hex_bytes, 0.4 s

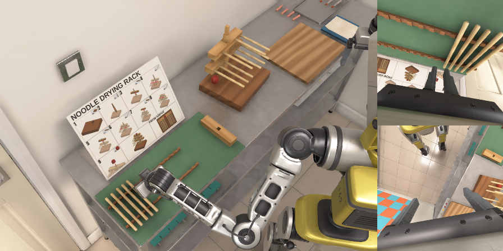R 546 808 829, 0 100 0, -99 0 17, 110. L -152 1155 593, -36 84 40, -69 5 -72, 17. Base. Camera 1253, 0 81 59, 100 0 0

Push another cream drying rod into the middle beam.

8008008008008008000008F78D29517AC7AE851D8B800800800
